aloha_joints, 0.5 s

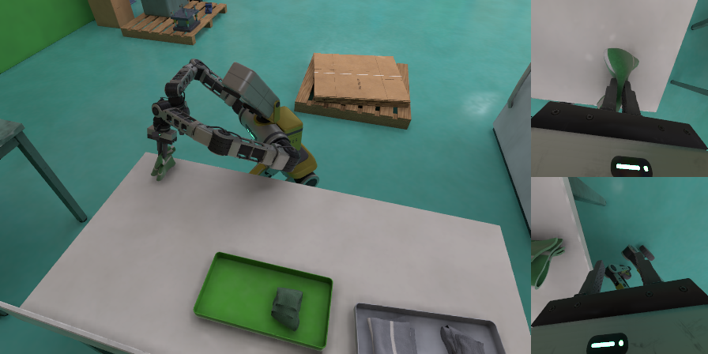R joints 132 52 -106 110 -60 99 91, 369 -220 908, -1 0 -100, -57 -82 0, 55. L joints 119 -11 -98 51 -77 97 -73, 508 -73 919, 27 13 -95, 71 -69 11, 10. Torso joints 181. Base. Camera 557 991 1822, -31 -60 -74, -88 47 0
[2.070, -0.200, -1.706, 0.883, -1.348, 1.685, -1.276, 0.09, 2.309, 0.914, -1.846, 1.923, -1.044, 1.725, 1.592, 0.50, 0.181, 0.000, 0.000, 0.000]

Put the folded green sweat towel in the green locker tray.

[2.167, 0.187, -1.689, 1.283, -1.304, 1.693, -1.255, 0.05, 2.309, 0.914, -1.846, 1.924, -1.044, 1.724, 1.593, 0.50, 0.181, 0.000, 0.000, 0.000]
